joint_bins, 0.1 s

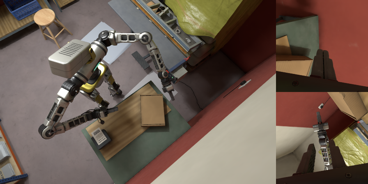R joints 11 86 -65 135 -103 -36 -88, 340 -170 1032, 73 69 -1, -35 36 -86, 29. L joints 103 24 -134 72 -136 1 155, 687 103 1030, 71 -47 -53, 35 -41 84, 0. Torso joints 480. Base. Camera 616 -339 2233, -15 29 -95, 88 47 0

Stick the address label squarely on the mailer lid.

121 128 123 127 132 110 117 66 131 126 126 131 141 132 120 11 128 128 128 128
